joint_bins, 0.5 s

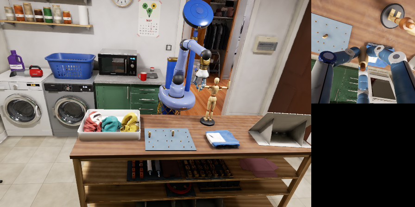R joints 1 6 11 93 -1 82 -63, 446 62 358, -2 0 -100, 29 96 0, 14, tips 0 -15 146, 13 7 146, -13 7 146. Torso joints 593. Base. Camera 1718 -512 860, -88 17 -44, 15 99 7

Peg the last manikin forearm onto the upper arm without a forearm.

114 100 140 129 134 154 154 0 128 128 128 128 128 128 128 128 128 128 128 128 128
